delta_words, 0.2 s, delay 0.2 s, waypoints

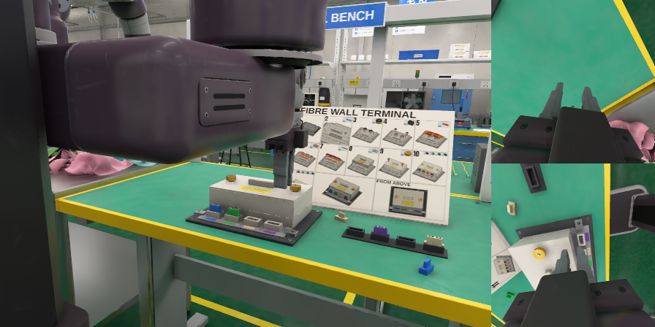R 84 190 718, 0 100 0, -47 0 -88, 17. L -269 199 989, 0 100 0, -99 0 -15, 39. Base. Camera 308, 0 21 98, 100 -2 0

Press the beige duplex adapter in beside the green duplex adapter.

R right 110 down 20 near 40 tipaway 0 close 1 L right 0 tipaway 0 B499499500
